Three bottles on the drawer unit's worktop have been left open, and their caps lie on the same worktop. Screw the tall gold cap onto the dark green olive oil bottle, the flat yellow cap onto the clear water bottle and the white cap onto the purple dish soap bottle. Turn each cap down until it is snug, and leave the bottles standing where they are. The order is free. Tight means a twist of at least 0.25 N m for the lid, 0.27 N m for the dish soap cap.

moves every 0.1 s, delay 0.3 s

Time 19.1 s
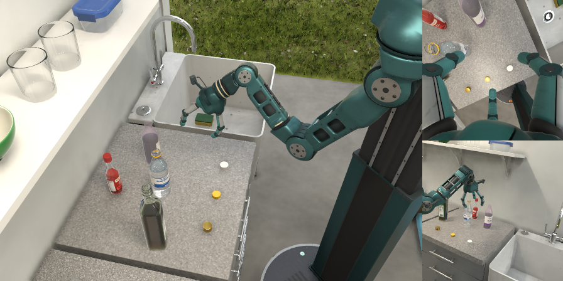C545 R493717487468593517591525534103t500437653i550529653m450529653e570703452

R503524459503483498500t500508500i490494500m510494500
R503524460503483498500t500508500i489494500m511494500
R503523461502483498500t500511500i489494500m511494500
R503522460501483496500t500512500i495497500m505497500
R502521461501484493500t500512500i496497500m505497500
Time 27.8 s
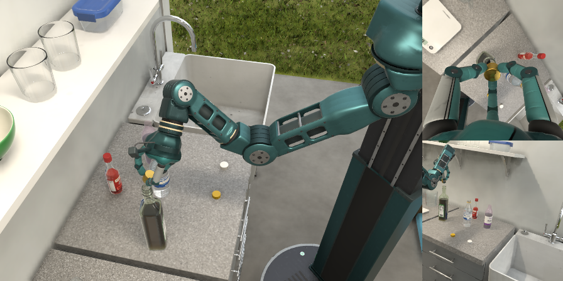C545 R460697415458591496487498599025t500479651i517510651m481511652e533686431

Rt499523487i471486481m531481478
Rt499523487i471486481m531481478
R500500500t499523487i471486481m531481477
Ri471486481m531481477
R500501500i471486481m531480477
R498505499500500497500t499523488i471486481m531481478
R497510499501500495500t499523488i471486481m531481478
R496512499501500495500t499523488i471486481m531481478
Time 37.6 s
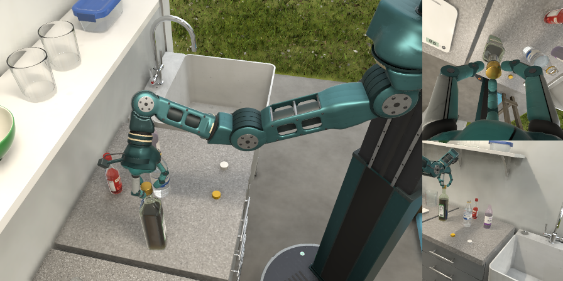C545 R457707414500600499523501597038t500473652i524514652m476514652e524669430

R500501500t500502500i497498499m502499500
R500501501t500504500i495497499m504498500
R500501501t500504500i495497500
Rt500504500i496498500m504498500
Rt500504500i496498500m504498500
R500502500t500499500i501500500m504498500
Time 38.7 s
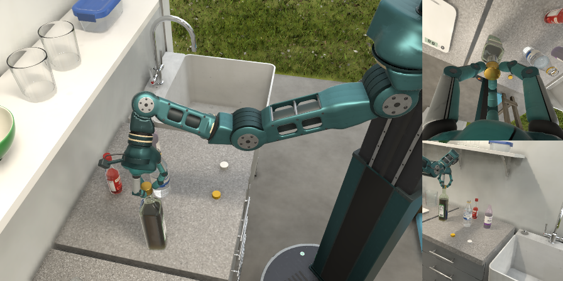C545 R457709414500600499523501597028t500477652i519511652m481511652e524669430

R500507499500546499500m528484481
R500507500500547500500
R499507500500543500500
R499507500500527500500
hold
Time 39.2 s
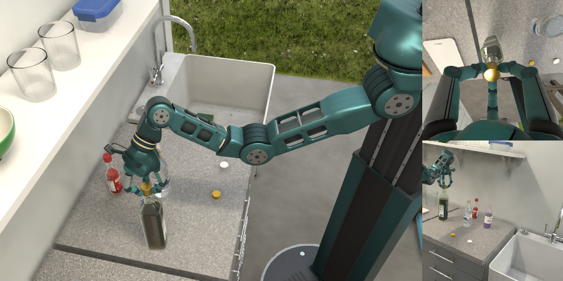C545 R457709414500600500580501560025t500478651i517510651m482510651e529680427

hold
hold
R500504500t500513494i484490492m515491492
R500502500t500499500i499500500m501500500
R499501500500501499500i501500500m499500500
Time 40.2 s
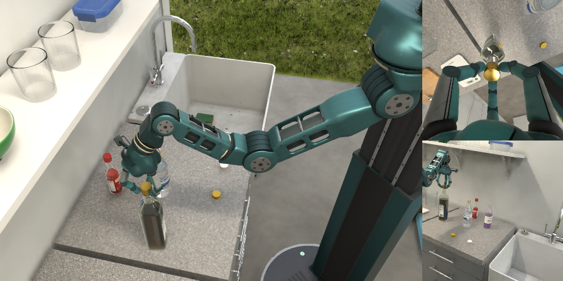C545 R457709414500600500595500531030t500476652i520511652m480512651e532683423

R500497501500456500500
R500499501500455500500t500501500
R499500500500455500500
R499500499500457500500t500499500i502501500m499501500
R500499500499473500500t500499500
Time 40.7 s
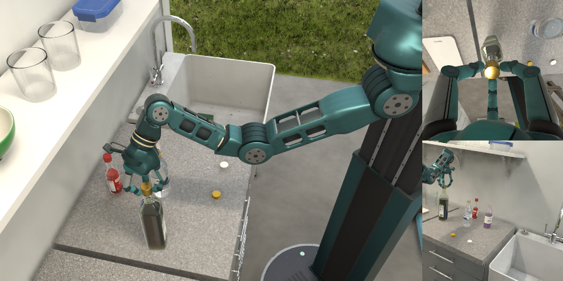C545 R457708414500600500566500575033t500474652i521512652m479512651e529679427

R500499500
Ri501501500m499501500
Rt500499500i502501500m498501500
Rt500501501i499499501m500500501
Rt500504501i497498501m502499501
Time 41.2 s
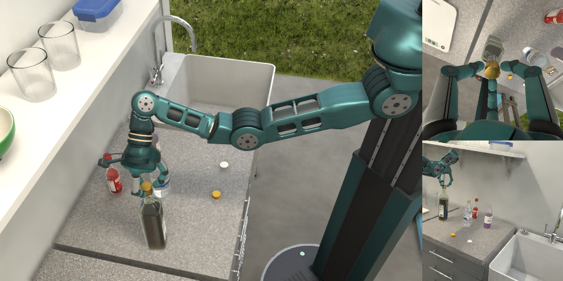C545 R457707414500600499523501597035t500473652i522513652m478513651e524669430

R500500499
Rt500505500i495497500m504498500
Rt500506500i495497500m504498500
R501501500t500501499i499500499m504498500
R501502500t500506497i492496496m506497497
R501506500t500516492i480488488m518489490
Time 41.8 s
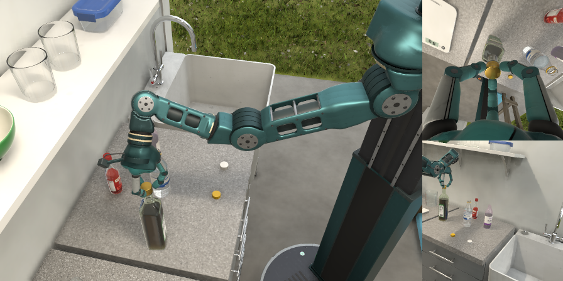C545 R457707414500600499523501597030t500477653i520512653m480512652e524669430

R500510500500503500500t500525487i470483480m527484481
R500511500500519499500t500521490i474485485m523487486
R501511500501536499500t500523489i472484483m526485484
R500510500501544499500t500525487i470482481m528484482
R500510500500546499500t500527486i468482479m529483481
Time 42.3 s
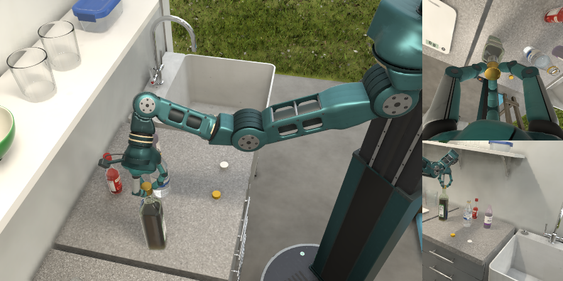C545 R457708414499600499528501596026t500479652i519511651m482510651e524670430

R500511500500546499500m529483480
R500510500500542499500
R500510500500527499500i469482479
hold
hold
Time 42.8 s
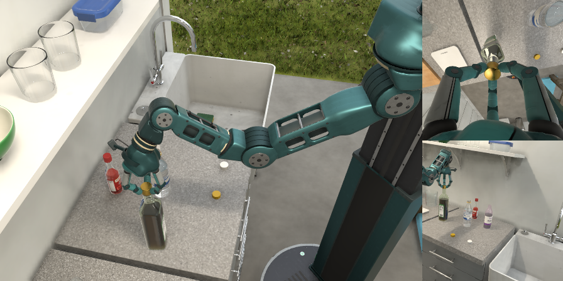C545 R457709414499600499589501546025t500479652i518511651m482510651e530682425

R500510500501501498500
hold
hold
R500506500t500520490i476486486m523487487
R500502500t500507497i491495496m508495496
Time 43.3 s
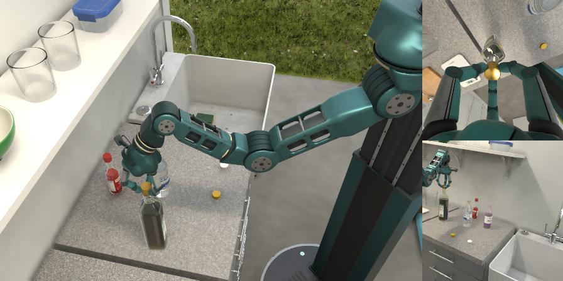C545 R457709414498600500595502531025t500479652i518511651m482510651e532683423

R500501500t500499500i500500501m499500500
R500500500t500499500i501500500
Rt500498500i501501500m499501500
R500499499500497500500t500498500i501501499m499501500
R500498499500479500500t500497500i502501500m498501500
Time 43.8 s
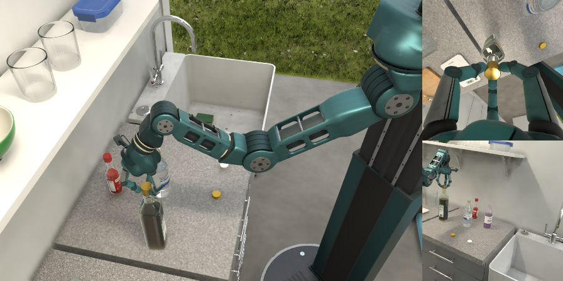C545 R457708414500600500595500531029t500477652i520511652m481511651e531683423

R500497500500463500500i502501500
R499498501499472500500i501501500
R499499501499489500500
Rm499501500
Rt500499500i501501500m498501501
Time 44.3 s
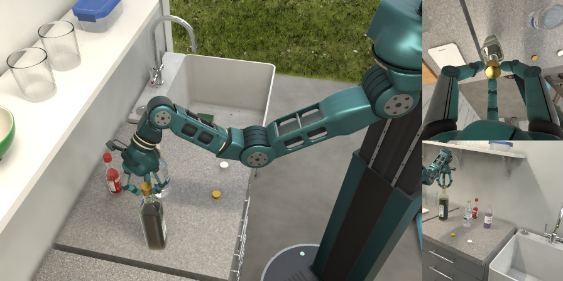C545 R457707414500600500579500561035t500473652i522513652m479512651e530681426

hold
Rm498501501
R501501500t500505500i497498500m503498500
Rt500505500m504498500
Rt500505500
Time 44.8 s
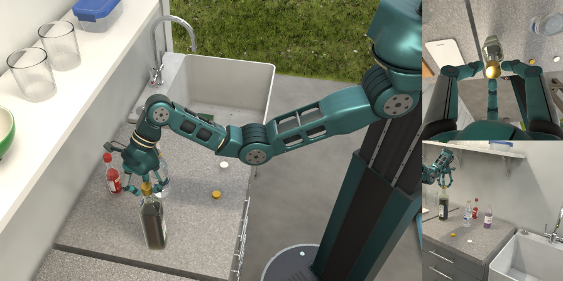C545 R457707414500600500576500565038t500472652i523514652m477513652e529680427

R500500500t500505500i497498500m504498500
Rt500499500i501500500m504498500
Rt500499500m501499500
Rt500511495i488493494m512493494
Rt500521490i476486487m522487486
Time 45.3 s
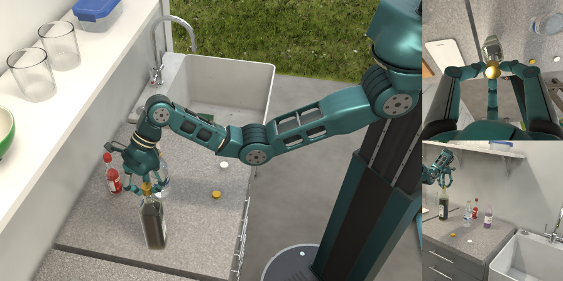C545 R457708414500600500576500564030t500477653i521512652m480511652e529680427

Rm523487486
hold
Rt500519491
Ri477487487
R500500500t500520490m523487486
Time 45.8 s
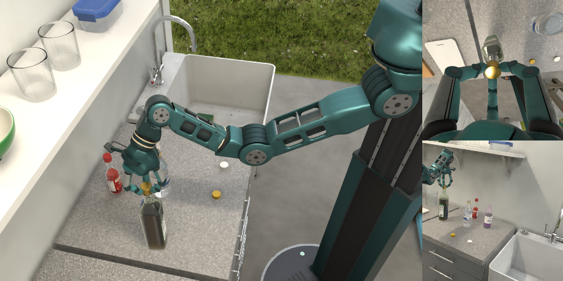C545 R457708414500600500576500564026t500479652i520511651m483510651e529680427

R500502500i476486486
R501506500t500521490m524486485
R501512500i475486485
R500516500t500524488i472484482m527484482
R500519500t500526486i470483480m529483480
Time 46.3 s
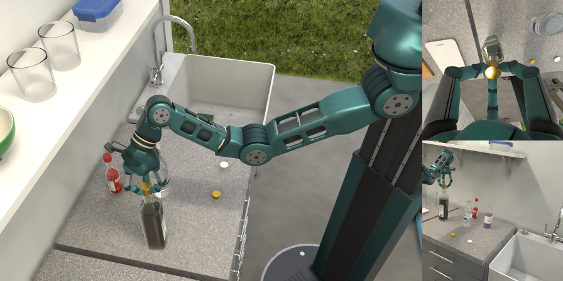C545 R457708414500600500577501564026t500479652i519511651m483510651e529680427

R500520500500505498500
R500520500500513497500
R500519500501518497500
R500517501501518498500
R500514501500517498500
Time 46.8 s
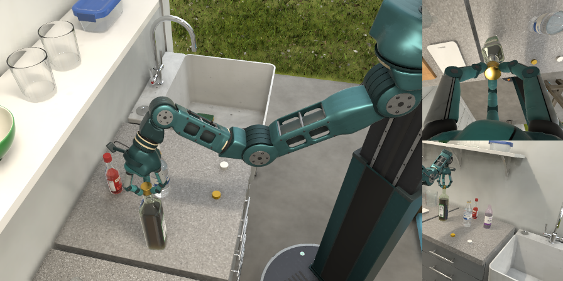C545 R457709414498600499580503560025t500479652i519511651m484509650e530681426

R501514501500516498500
R501514501500512497500
R501514500
hold
hold
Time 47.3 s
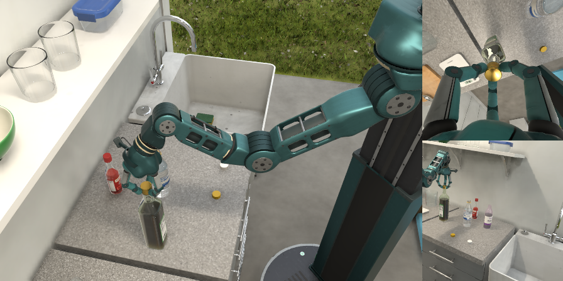C545 R457710414497600500594503534025t500479651i520512651m484509650e532684424

R502508499t500513494i483490492m515491492
R502503499t500499500i499500500m501500500
R500502499i501500500m499500500
R500501499t500499500m499501500
R501499499t500499500i501500500m499501500
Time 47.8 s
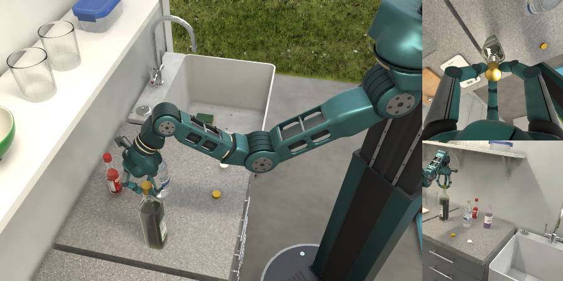C545 R457710414499600500595501531026t500479651i521512651m484509650e532684423

R501496500500498500500t500498500m498501500
R500495500500490500500i501500500
R499495500500482500500i500500499
R499497500500486500500i500500499
hold
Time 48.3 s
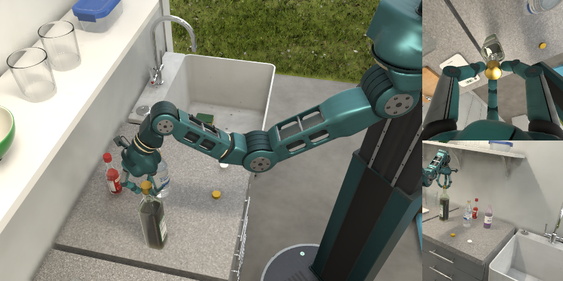C545 R457709414500600500594500534032t500475652i523513652m482511650e531683423

R500500500
hold
Rt500501500i501500501m498501502
R499500501t500503501i499499502m500500502
R498499503
